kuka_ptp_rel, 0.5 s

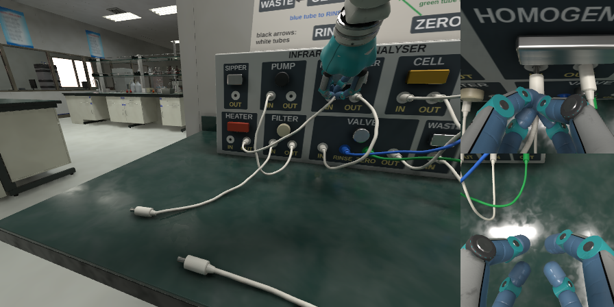R joints 79 102 -57 130 -96 69 9, 449 -368 228, 57 0 -82, -57 -71 -40, 22, tips 0 -18 123, 18 0 123, 0 18 123, -18 0 123. L joints 118 16 -105 67 -105 58 41, 642 -43 188, 73 -1 -68, 47 -71 52, 0, tips 0 2 121, 6 0 124, 0 -10 123, -9 0 123. Torso joints 342. Base. Head 19 19. Camera 166 30 194, 89 31 -33, 32 -95 0

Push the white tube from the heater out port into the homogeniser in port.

R: GRIP(22.6)
L: PTP_REL {A1 -0.58, A2 -0.68, A3 0.22, A4 -2.33, A5 0.49, A6 -0.34, A7 -1.77}
